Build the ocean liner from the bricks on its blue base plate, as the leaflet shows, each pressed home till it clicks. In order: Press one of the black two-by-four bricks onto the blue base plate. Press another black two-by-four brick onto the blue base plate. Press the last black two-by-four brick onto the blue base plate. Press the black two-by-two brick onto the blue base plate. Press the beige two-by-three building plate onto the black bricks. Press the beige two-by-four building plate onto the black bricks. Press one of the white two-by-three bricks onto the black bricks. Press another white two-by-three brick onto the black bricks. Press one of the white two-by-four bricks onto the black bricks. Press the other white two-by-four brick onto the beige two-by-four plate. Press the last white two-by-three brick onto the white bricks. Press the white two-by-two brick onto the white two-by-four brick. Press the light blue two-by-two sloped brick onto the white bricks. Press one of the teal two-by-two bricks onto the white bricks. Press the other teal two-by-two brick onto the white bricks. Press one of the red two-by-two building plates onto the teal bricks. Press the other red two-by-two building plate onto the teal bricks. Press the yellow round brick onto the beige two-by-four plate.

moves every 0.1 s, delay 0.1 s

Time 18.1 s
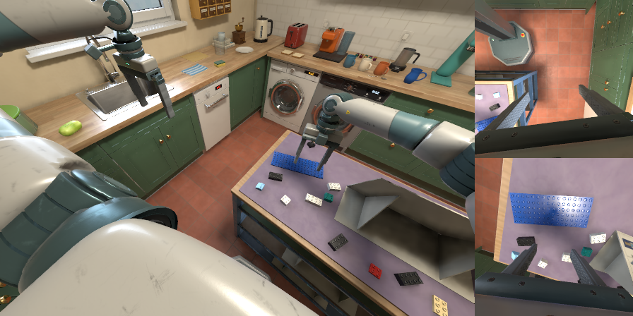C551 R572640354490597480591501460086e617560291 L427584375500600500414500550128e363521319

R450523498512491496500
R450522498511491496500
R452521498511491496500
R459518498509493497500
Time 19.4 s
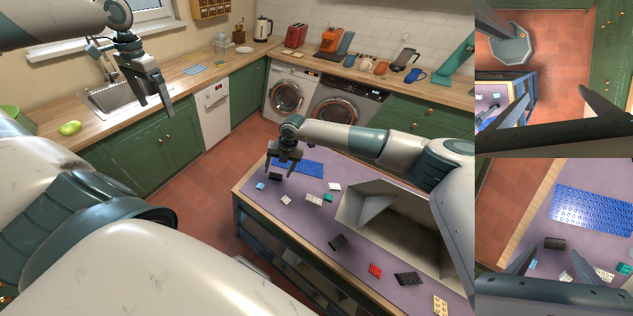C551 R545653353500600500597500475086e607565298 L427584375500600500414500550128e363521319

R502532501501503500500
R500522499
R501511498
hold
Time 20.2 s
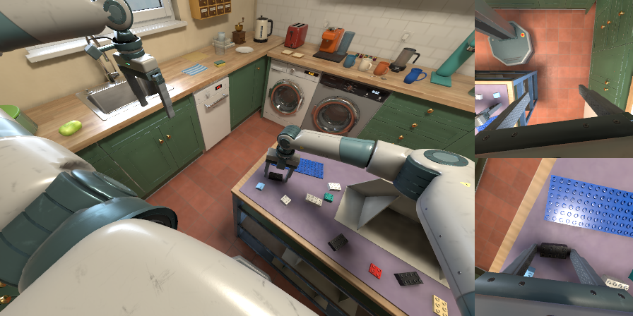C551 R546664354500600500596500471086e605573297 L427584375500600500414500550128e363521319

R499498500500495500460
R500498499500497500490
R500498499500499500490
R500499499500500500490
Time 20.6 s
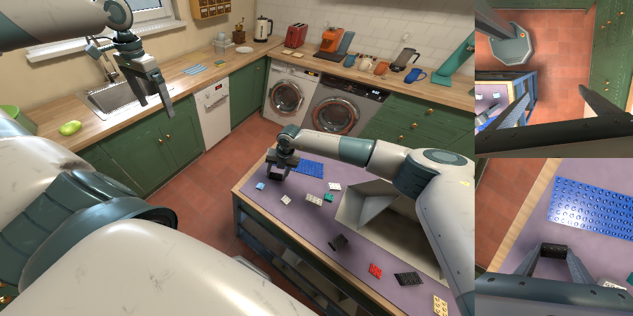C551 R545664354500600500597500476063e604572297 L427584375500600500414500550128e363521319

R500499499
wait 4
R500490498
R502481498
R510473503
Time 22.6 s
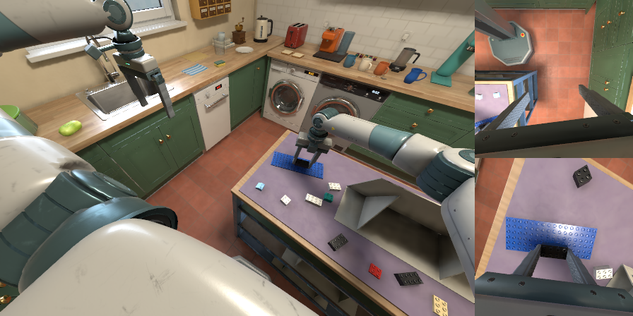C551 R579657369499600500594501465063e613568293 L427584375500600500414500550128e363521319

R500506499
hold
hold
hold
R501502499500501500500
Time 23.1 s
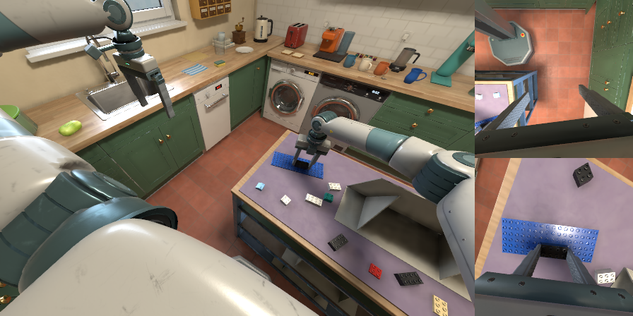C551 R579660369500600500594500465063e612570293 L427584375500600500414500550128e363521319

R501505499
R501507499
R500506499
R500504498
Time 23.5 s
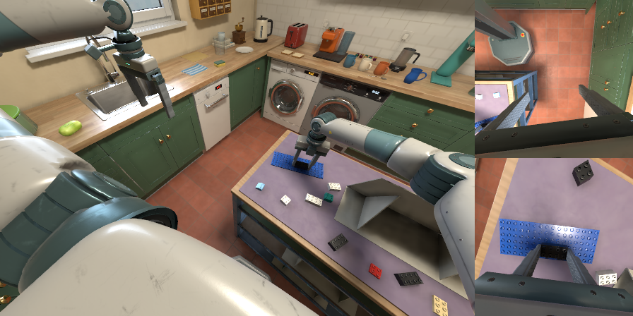C551 R579662369500600500593500464063e612571293 L427584375500600500414500550128e363521319

hold
hold
R500504498
R500506498
R500508498
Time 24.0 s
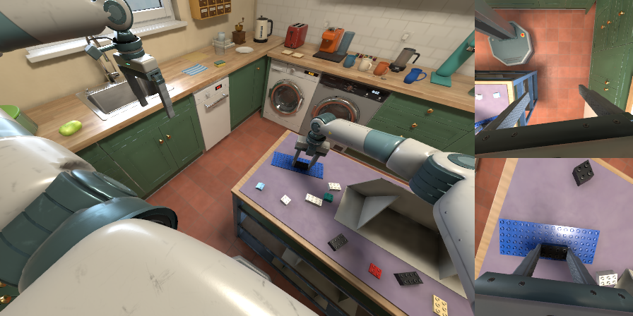C551 R579662370500600500593500464063e612571294 L427585375500600500414500550128e363521320

R500509498
R500510498
hold
hold
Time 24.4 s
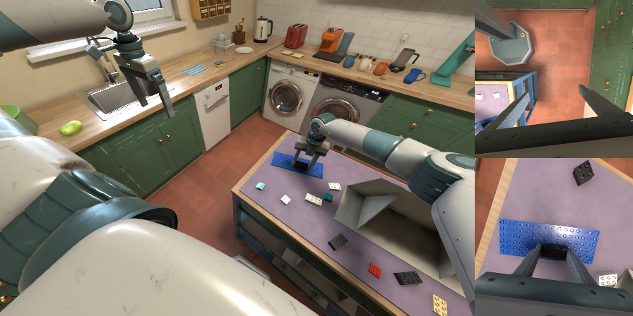C551 R579662370500600500593500464063e611572294 L427585376500600500414500550128e363521320

R500512497
R501514497
R501516497
R501517497
R501518497
hold
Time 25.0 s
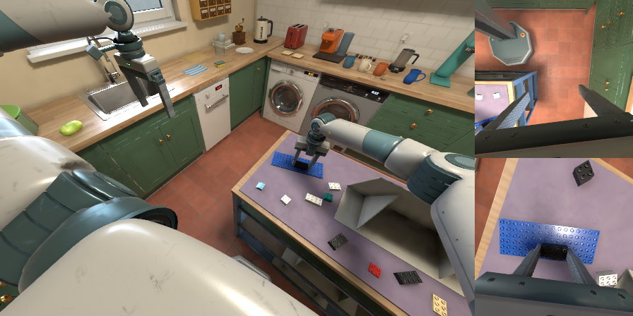C551 R580662371500600500593500464063e611572295 L428585376500600500414500550128e364521321

hold
R500519497
R500521497
R500523497
R501524497
R501522497
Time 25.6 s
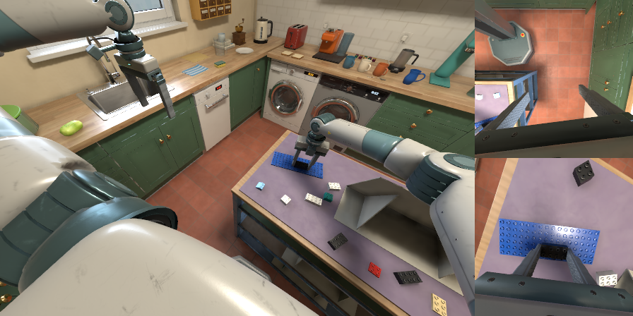C551 R580663371500600501593500464063e611572295 L428584376500600500414500550128e364521321

hold
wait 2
R501517497
R501511497
R501506497500499500500
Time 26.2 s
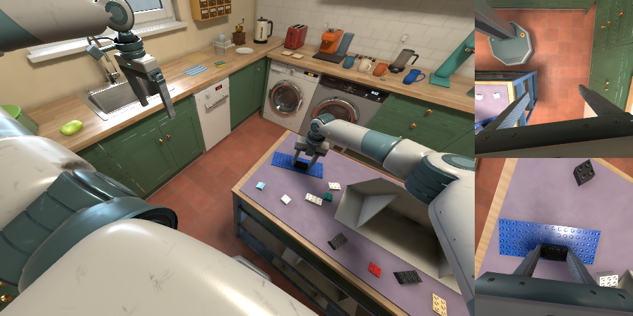C551 R580663371500600500593500464063e611573296 L428584376500600500414500550128e364521322

R501501497500498500500
R501500497
hold
hold
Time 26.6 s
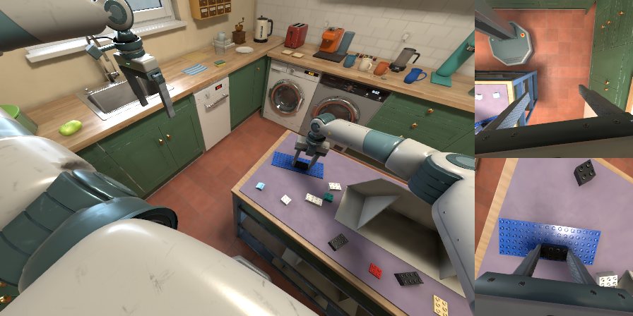C551 R579662369500600500594500465063e611572293 L427584375500600500414500550128e363521320

hold
hold
hold
R500500498500499500514
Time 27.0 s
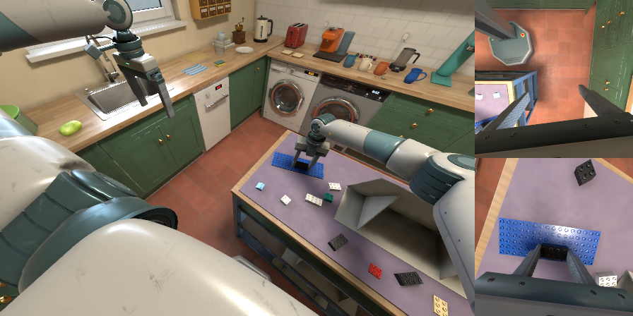C551 R579662369500600500594500466063e612572293 L427584375500600500414500550128e363521319

R500500498500499500510
hold
R500498499
R501494499
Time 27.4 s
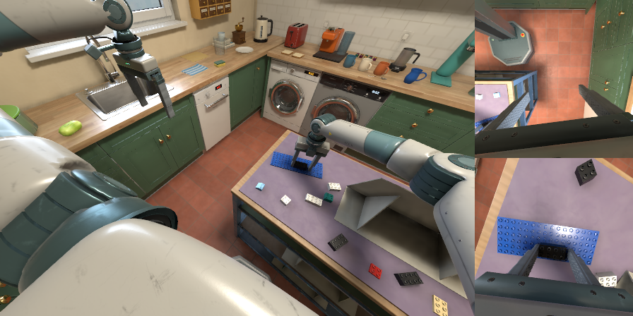C551 R579662369500600500594500467073e612572293 L427584375500600500414500550128e363521319

R501488499
R501484498
R500483498
R500487498
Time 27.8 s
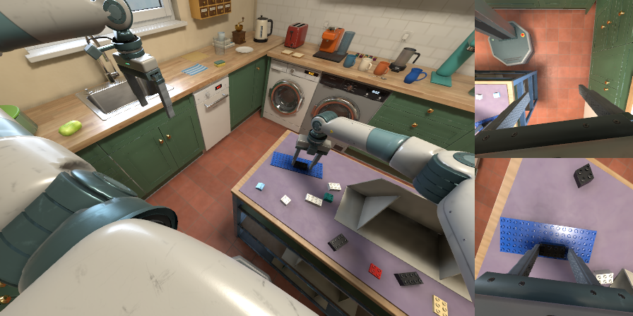C551 R579659369500600500594500467073e612570293 L427584375500600500414500550128e363521319

hold
hold
hold
R498498500500500500460
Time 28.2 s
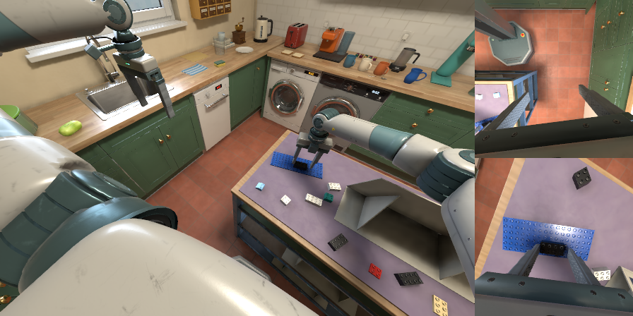C551 R579657369500600500594500467073e613568293 L427584375500600500414500550128e363521319

R496498501500500501460
R496498500500500501460
R498499500500500500467
hold
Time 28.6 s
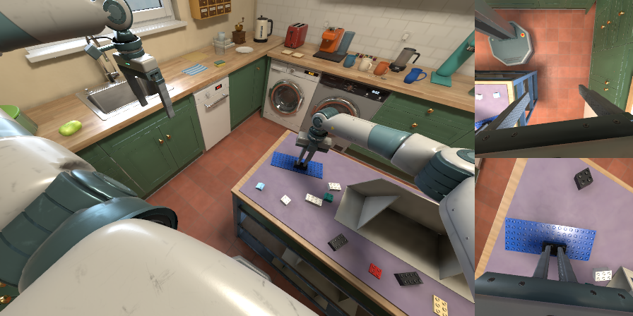C551 R578656369499600500594501467003e612568293 L427584375500600500414500550128e363521319

R501500499
R501502499501500500500
R501504499
R500506498
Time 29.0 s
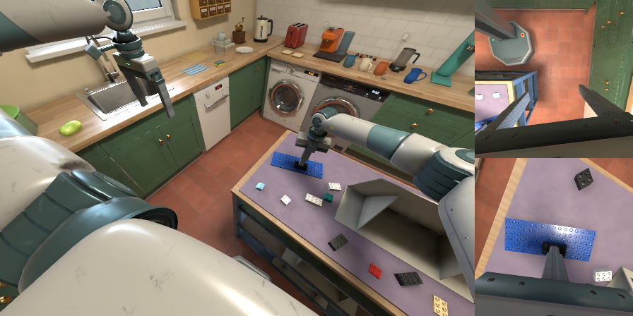C551 R578657370500600500594500467000e612568294 L427584375500600500414500550128e363521319

R500506498
R500507498
hold
hold
R500510498
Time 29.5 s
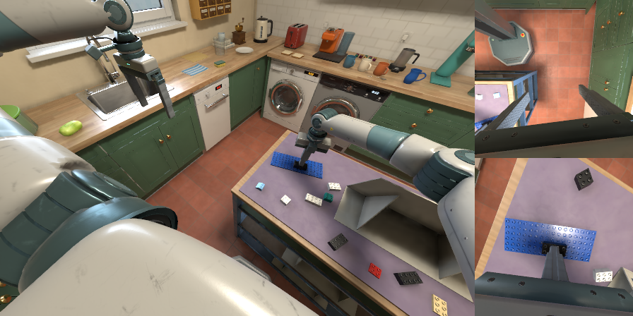C551 R579657370500600501594500467000e612569294 L427585375500600500414500550128e363521320

R500514498
R500517498
R500519498
hold
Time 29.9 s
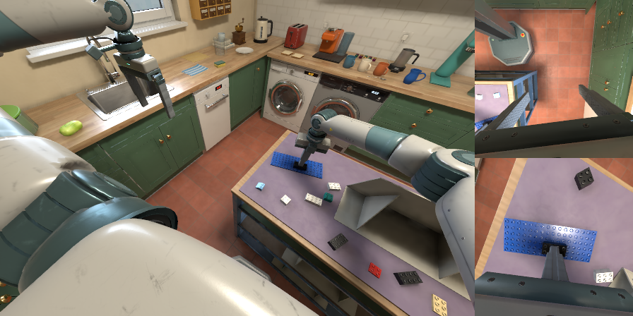C551 R579658371500600501594500467000e612569295 L427584376500600500414500550128e363521321

R500518497
hold
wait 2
R500512497
R500506497
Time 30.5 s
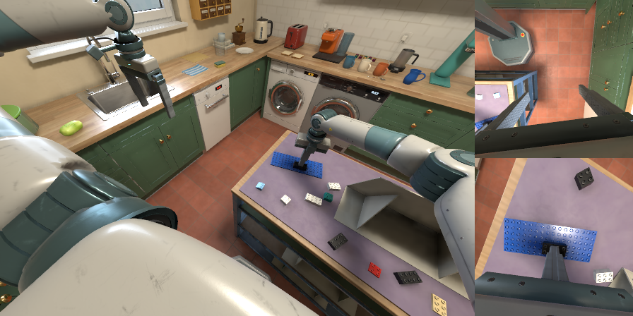C551 R579658371500600501594500467000e612570295 L428585376500600500414500550128e364521321

R500500497
R500495498
R500494498
hold
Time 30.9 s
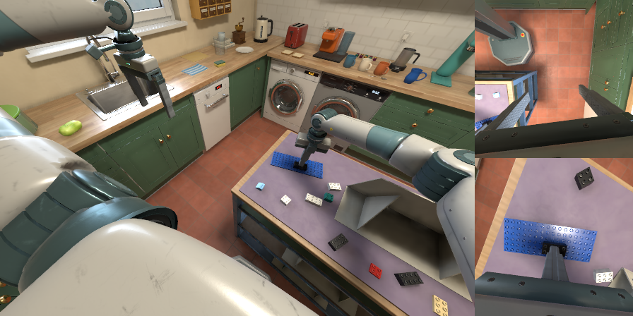C551 R578657370500600500594500467000e612569294 L427585375500600500414500550128e363521320

hold
hold
hold
hold
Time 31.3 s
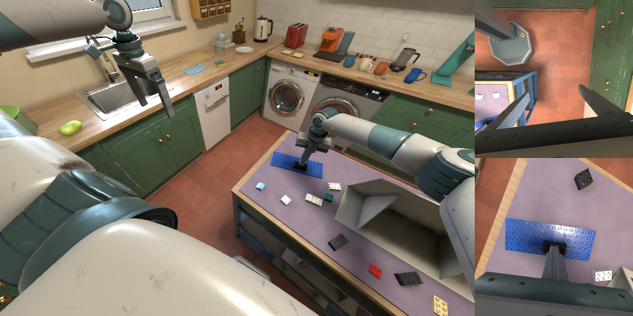C551 R578656370500600501594500467000e613568294 L427584375500600500414500550128e363521319

hold
R500499499500500500540
R501499499499500500540
R501499499499500500540
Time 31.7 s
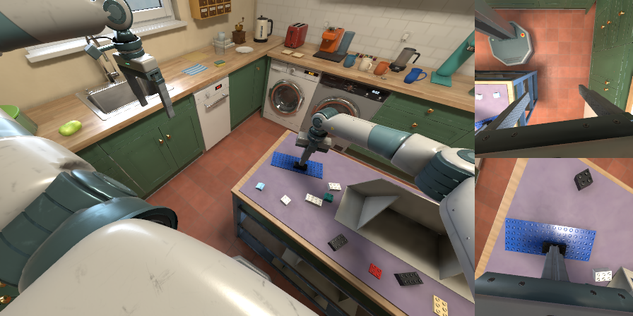C551 R578656370500600500594500467013e612568293 L427584375500600500414500550128e363521319

R501500499500500500535
R501500499500500500500
hold
R500504499
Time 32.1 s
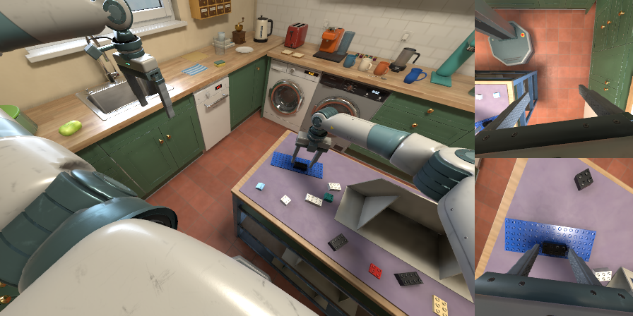C551 R578656370500600500594500467075e612568294 L427584375500600500414500550128e363521319

R500509498
R500513498
R500513498
R500508498
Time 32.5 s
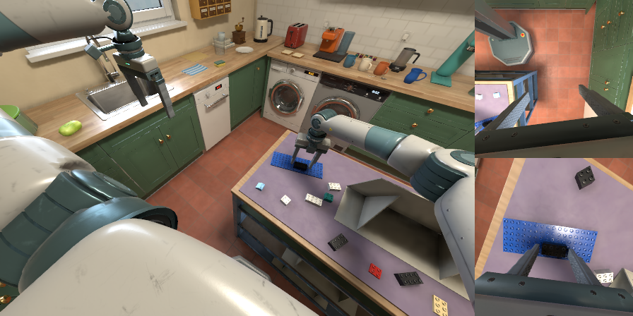C551 R578659370500600499594500467075e611570294 L427584375500600500414500550128e363521319

hold
R501500498
hold
hold
hold
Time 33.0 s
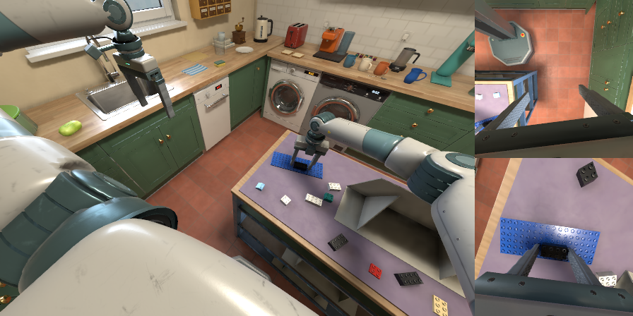C551 R578661370500600499594500467075e611571294 L427584375500600500414500550128e363521319

R500499499500500500460
R500499498500500500460
R500499498500500500460
R500499498500500500490
R501499499500500500490
R500499499500500500490
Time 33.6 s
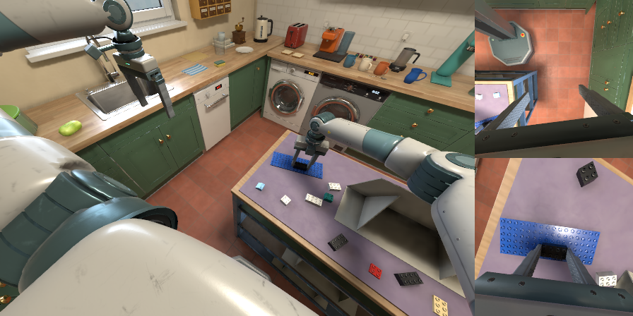C551 R578661370500600499594500467062e611571294 L427584375500600500414500550128e363521319

hold
R500499498
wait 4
R500498499
R500497499
R500496499
hold
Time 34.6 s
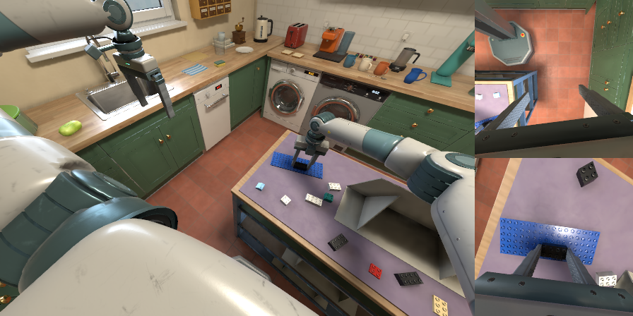C551 R578661370500600499594500467062e611571294 L427584375500600500414500550128e363521319

hold
hold
R501500498
R501501499
hold
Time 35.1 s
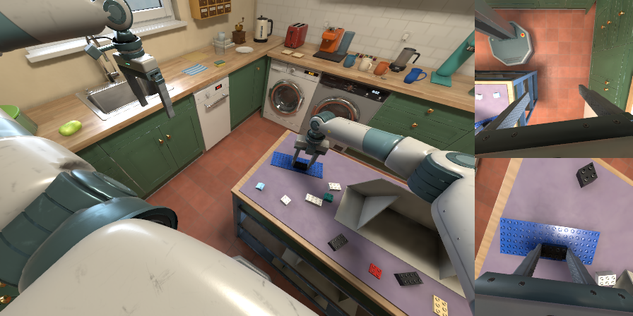C551 R578661370500600499594500467062e611571294 L427584375500600500414500550128e363521319

R500500499
hold
R500499498
hold
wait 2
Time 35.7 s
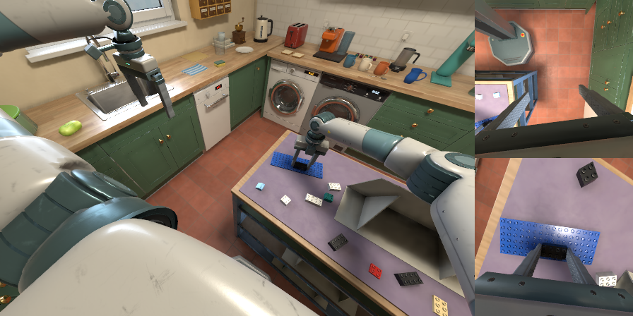C551 R578661370500600499594500467062e611571294 L427584375500600500414500550128e363521319

R500499498500500500518
hold
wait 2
R500497499
R500493499
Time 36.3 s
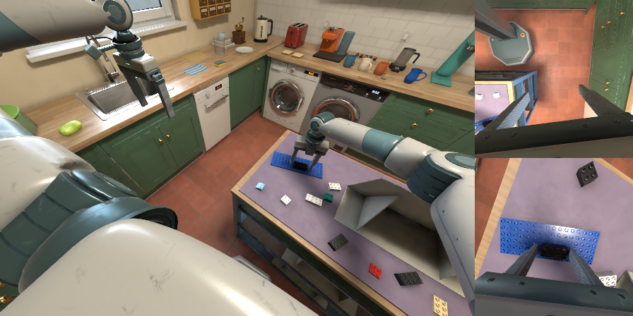C551 R578661370500600499594500467080e611571294 L427584375500600500414500550128e363521319

R500486498
R500477498
R500476498
hold
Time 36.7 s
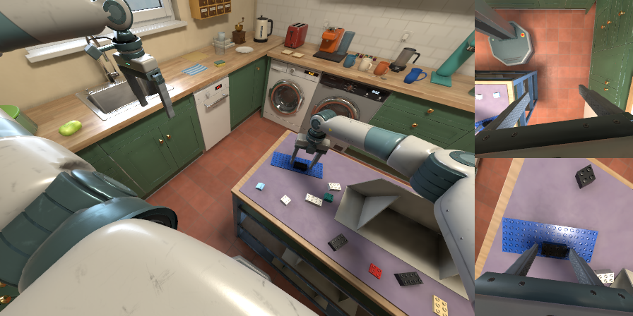C551 R578658369500600499594500467080e612569294 L427584375500600500414500550128e363521319

hold
hold
hold
R494496488501497500500
R488494476501494500500e513492493
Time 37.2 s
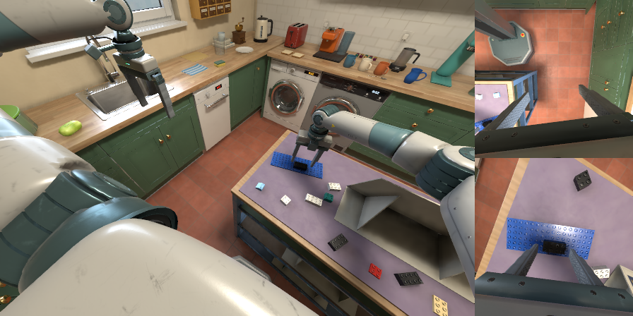C551 R578654370500600499594500467080e612567294 L427584375500600500414500550128e363521319

R481490461501491500500
R478489451500489500500
R478490443500486500500
R482493439499484501500
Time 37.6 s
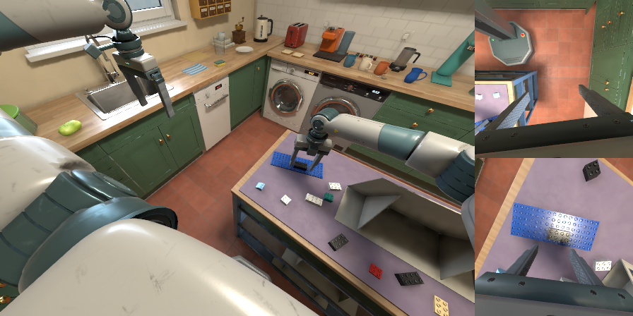C551 R573651359500600501597500475080e619563290 L427584375500600500414500550128e363521319

R487497434499483501500
R490500431499483501500
R492500431499483500500
R494500433499483500500
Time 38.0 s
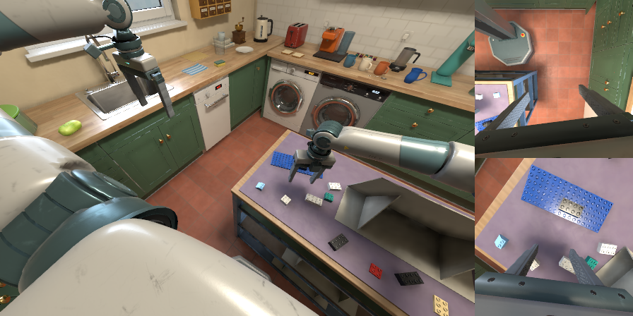C551 R568650338500600501600500494080e628561282 L427584375500600500414500550128e363521319

R500499435499483500500
R507500436499483501500e525496470
R517501439499483501500
R525502442499483501500
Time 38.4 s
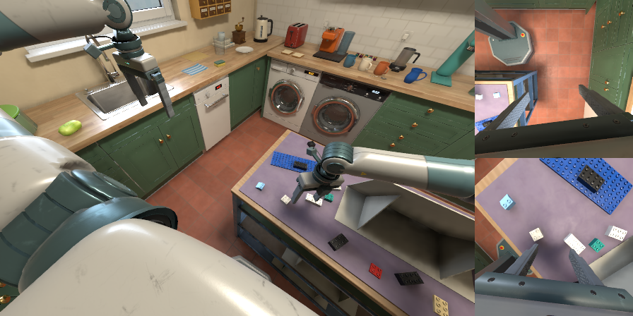C551 R567650317500600501599500514080e637561273 L427584375500600500414500550128e363521320

R531503443499484500500
R534503444499485500500
R540503449499486500500e529495444
R544504455499487500500
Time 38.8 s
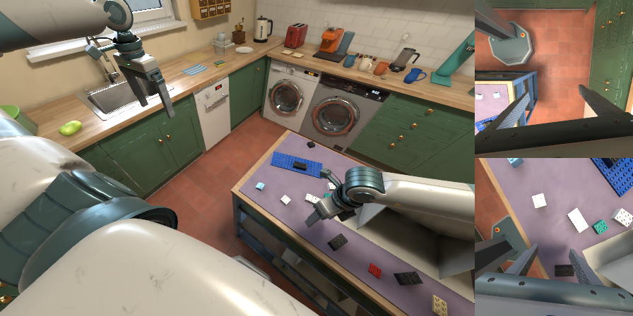C551 R576651298500600501594500533080e648560257 L427585375500600500414500550128e363522320

R540505464499490500500
R530504472500493500500e514495460
R518503483500496500500
hold
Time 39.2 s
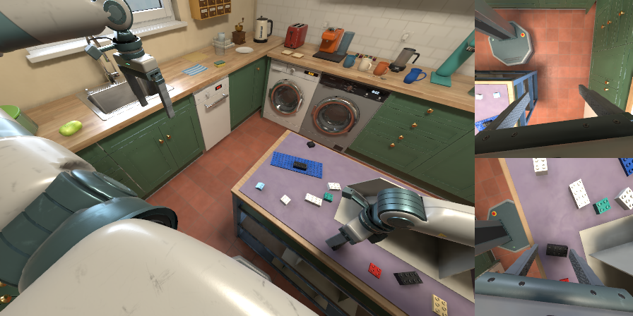C551 R590653285499600500589500545080e656558239 L427584376500600500414500550128e362522320

hold
hold
hold
R502504501500500499500
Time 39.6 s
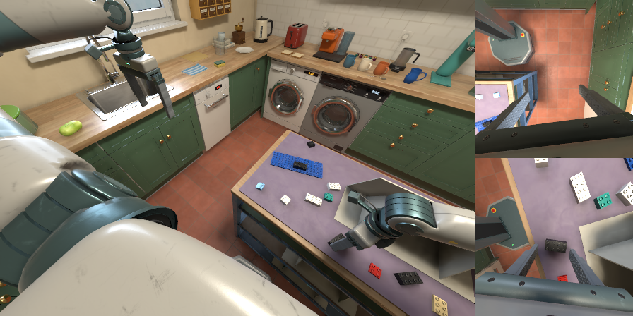C551 R592653283499600500588501547080e657558235 L427584376500600500414500550128e363521320

R503509502
R504516502
R503520500
R502520499
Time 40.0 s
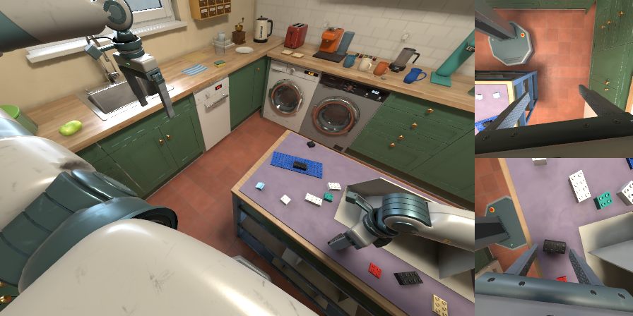C551 R592656284500600500588500547080e656559236 L427584376500600500414500550128e363521320

R500516498
R500511498
R500506498
R501503499
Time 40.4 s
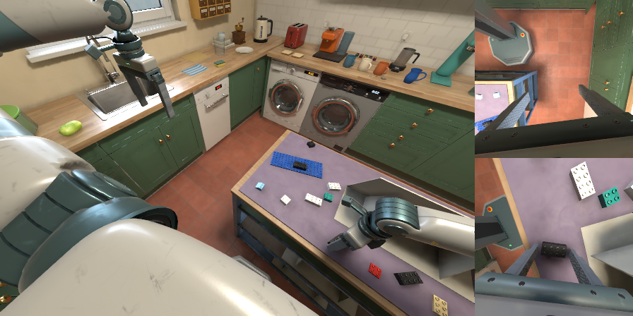C551 R593662284500600500588500547080e656563237 L427584376500600500414500550128e363521320

hold
hold
hold
R500499499500500500460
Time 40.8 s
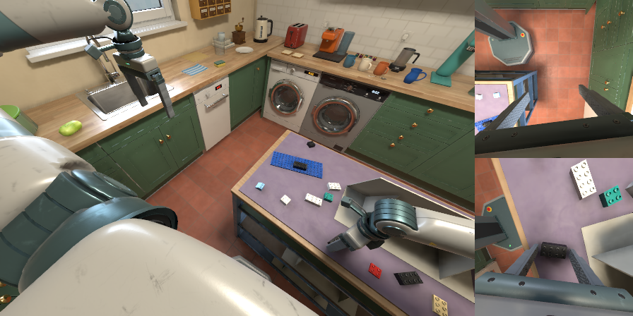C551 R593663284500600500588500547080e656564237 L427584376500600500414500550128e363521320

R500499499500500500460
R500499499500500500460
R500499499500500500490
R500499499500500500490
R500499499500500500490
hold
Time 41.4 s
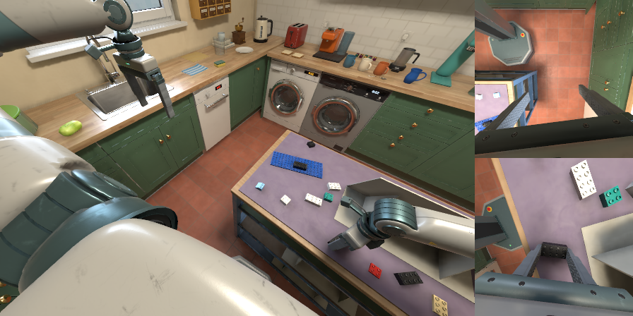C551 R593663284500600500588500547062e656564237 L427584376500600500414500550128e363521320

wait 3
R501489498
R499478499
R490471507500503500500e498482513
R477472516500505500500
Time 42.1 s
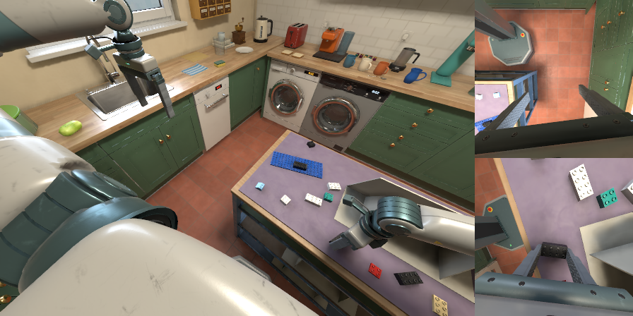C551 R593658284500600500589500546062e656562236 L427584376500600500414500550128e363521320

R465478526500508500500
R459485534500510500500
R461491541500512501500e474501555
R465494547500513501500
